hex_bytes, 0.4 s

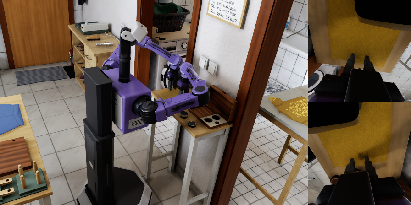R 269 981 1675, 0 100 0, 87 0 49, 30. L 204 979 1791, 0 100 0, -88 0 -48, 30. Base. Camera 1011, 4 53 85, 100 -8 0

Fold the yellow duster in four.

8037FD868800800800AD77F3807880800800800ADA800800800
